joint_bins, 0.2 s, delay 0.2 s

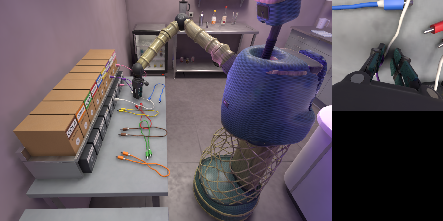R joints 131 52 26 108 -81 -55 80, 711 -429 872, 9 -9 -99, 63 77 -1, 26. Torso joints 615. Base. Camera 675 780 1637, -12 -78 -61, -99 15 1

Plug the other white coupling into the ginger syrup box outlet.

126 128 128 121 132 128 121 59 128 128 128 128
